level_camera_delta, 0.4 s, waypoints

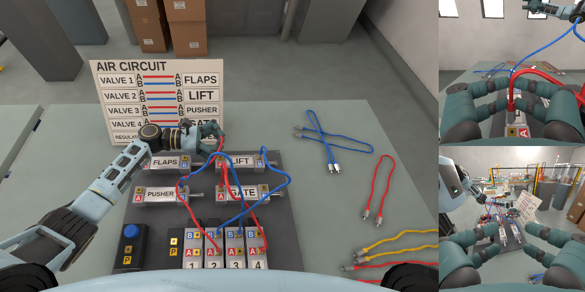R 433 264 219, -96 18 23, 24 0 97, 33, tips 19 -25 110, 19 25 109, -19 25 109, -19 -25 109. L 22 505 342, 100 5 -1, -1 0 -100, 1, tips 19 8 109, 19 -9 109, -19 -11 109, -19 10 108. Base. Head 0 57. Camera 1479, 0 84 54, 100 0 0

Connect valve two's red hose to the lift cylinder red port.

R500500500500500500499t500500500i500501500m500500500r500499501 L500521499500500501499t500491493i500514489m500514488r500487490 B500500500 E499500
